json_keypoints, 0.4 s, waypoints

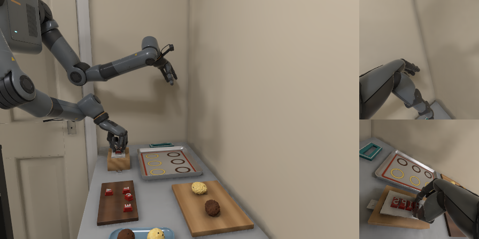R 408 89 74, -2 5 -100, 98 -22 -3, 6, tips 18 30 123, 25 61 125, 6 45 66, -13 42 58. L 658 322 353, 41 7 -91, -17 -97 -15, 96, tips 17 13 122, 29 -106 123, 6 -107 125, -18 -107 121. Camera 548 -963 418, 11 97 -20, 99 -11 1
{"right": {"points": [410.0, 82.9, 193.7, 395.3, 91.6, 74.2, 420.5, 85.9, 73.5], "thumb": [17.5, 30.4, 123.1], "index": [24.7, 60.6, 125.0], "middle": [5.6, 44.8, 65.6], "ring": [-13.5, 42.2, 58.1]}, "left": {"points": [609.4, 313.8, 462.3, 648.4, 265.9, 344.1, 667.8, 378.9, 361.8], "thumb": [16.9, 12.7, 122.0], "index": [29.1, -106.0, 123.5], "middle": [5.6, -106.9, 124.6], "ring": [-18.0, -107.0, 121.0]}}

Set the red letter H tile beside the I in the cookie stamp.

{"right": {"points": [409.9, 82.8, 193.6, 393.9, 91.8, 74.2, 421.7, 85.5, 73.4], "thumb": [17.8, 28.2, 123.4], "index": [24.7, 62.2, 125.0], "middle": [5.6, 44.8, 65.5], "ring": [-13.4, 42.3, 58.2]}, "left": {"points": [609.3, 313.7, 462.4, 648.3, 265.9, 344.3, 667.8, 378.8, 361.9], "thumb": [16.8, 12.6, 122.0], "index": [29.1, -105.9, 123.5]}}
